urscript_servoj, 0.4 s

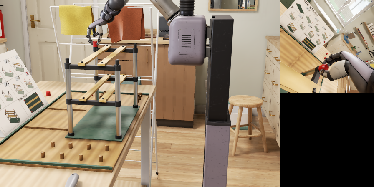R joints 140 3 67 99 -80 -73 99, 443 117 309, 2 -2 -100, 98 -17 2, 13, tips 13 27 104, 21 53 105, 5 53 104, -8 36 47. Torso joints 838. Base. Camera -18 1762 556, 15 -95 -27, -99 -16 0
servoj([2.4515, 0.0440, 1.1693, 1.7260, -1.3888, -1.2773, 1.7241])
rq_move(213)
set_thumb([0.013, 0.027, 0.104])
set_index([0.021, 0.053, 0.105])
set_middle([0.005, 0.053, 0.104])
set_ring([-0.008, 0.036, 0.047])
set_torso([0.838])
set_base([0.000, 0.000, 0.0000])

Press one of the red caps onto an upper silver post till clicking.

servoj([2.4515, 0.0413, 1.1669, 1.7295, -1.3896, -1.2739, 1.7291])
rq_move(216)
set_thumb([0.013, 0.026, 0.104])
set_middle([0.005, 0.054, 0.104])
set_base([0.000, 0.000, 0.0001])
